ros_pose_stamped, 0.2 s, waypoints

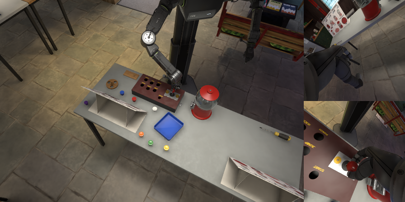R 454 -258 919, 27 -27 -93, -65 66 -38, 29, tips 12 19 104, 20 60 105, 6 60 105, -8 34 55, -18 33 50. L 308 374 952, 0 0 -100, -94 35 0, 33, tips 13 -8 92, 13 -70 93, 5 -37 62, -8 -34 55, -18 -33 50. Base. Camera 1244 -587 2090, -53 11 -84, 21 98 0
right_pose: {position: {x: 0.4545, y: -0.2578, z: 0.9188}, orientation: {x: -0.370, y: 0.909, z: -0.178, w: 0.074}}
right_gripper: {position: 0.0291}
right_thumb: {thumb_x: 0.0123, thumb_y: 0.0185, thumb_z: 0.1043}
right_index: {index_x: 0.0199, index_y: 0.0601, index_z: 0.1047}
right_middle: {middle_x: 0.0055, middle_y: 0.0604, middle_z: 0.1048}
right_ring: {ring_x: -0.0081, ring_y: 0.0337, ring_z: 0.0549}
right_little: {little_x: -0.0180, little_y: 0.0328, little_z: 0.0497}
left_pose: {position: {x: 0.3078, y: 0.3743, z: 0.9524}, orientation: {x: 0.571, y: -0.821, z: -0.001, w: 0.003}}
left_gripper: {position: 0.0329}
left_thumb: {thumb_x: 0.0126, thumb_y: -0.0081, thumb_z: 0.0920}
left_index: {index_x: 0.0125, index_y: -0.0704, index_z: 0.0926}
left_middle: {middle_x: 0.0047, middle_y: -0.0370, middle_z: 0.0621}
left_ring: {ring_x: -0.0082, ring_y: -0.0337, ring_z: 0.0553}
left_little: {little_x: -0.0181, little_y: -0.0329, little_z: 0.0503}
base: {forward: 0.0000, left: 0.0000, turn_left: 0.000}

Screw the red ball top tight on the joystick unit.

right_pose: {position: {x: 0.4560, y: -0.2567, z: 0.9193}, orientation: {x: -0.054, y: 0.980, z: -0.193, w: 0.012}}
right_gripper: {position: 0.0131}
right_thumb: {thumb_x: 0.0141, thumb_y: 0.0323, thumb_z: 0.1017}
right_index: {index_x: 0.0187, index_y: 0.0539, index_z: 0.1041}
right_middle: {middle_x: 0.0054, middle_y: 0.0542, middle_z: 0.1033}
right_ring: {ring_x: -0.0081, ring_y: 0.0334, ring_z: 0.0523}
right_little: {little_x: -0.0170, little_y: 0.0328, little_z: 0.0481}
left_pose: {position: {x: 0.3077, y: 0.3742, z: 0.9526}, orientation: {x: 0.571, y: -0.821, z: -0.001, w: 0.003}}
left_gripper: {position: 0.0331}
left_thumb: {thumb_x: 0.0124, thumb_y: -0.0085, thumb_z: 0.0918}
left_index: {index_x: 0.0125, index_y: -0.0696, index_z: 0.0922}
left_middle: {middle_x: 0.0047, middle_y: -0.0370, middle_z: 0.0617}
left_ring: {ring_x: -0.0082, ring_y: -0.0338, ring_z: 0.0548}
left_little: {little_x: -0.0180, little_y: -0.0329, little_z: 0.0503}
base: {forward: 0.0000, left: -0.0001, turn_left: 0.000}
